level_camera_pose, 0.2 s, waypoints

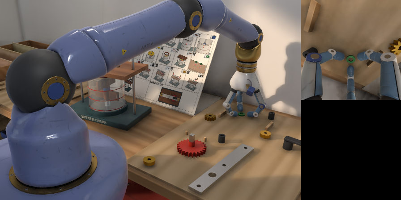R 285 465 961, 0 100 0, -82 0 57, 35, tips 0 -26 132, 22 13 132, -22 13 132. Base. Camera 475, -1 39 92, 100 1 0
R571616490500600500418500557035t500500500i500500500m500500500 B500500500

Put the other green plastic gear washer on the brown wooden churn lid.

R571617490
